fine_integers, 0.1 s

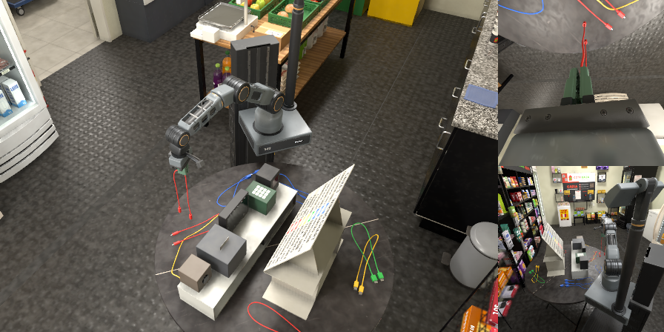R 366 -501 317, 0 0 -100, 75 -66 0, 3. Base. Camera 1545 -642 1535, -66 24 -72, 33 94 1
36569,-50064,31731,-28556,-12975,14,289,0,0,0

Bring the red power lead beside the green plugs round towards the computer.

35338,-49027,29822,-28565,-12979,14,42,-3,0,-3
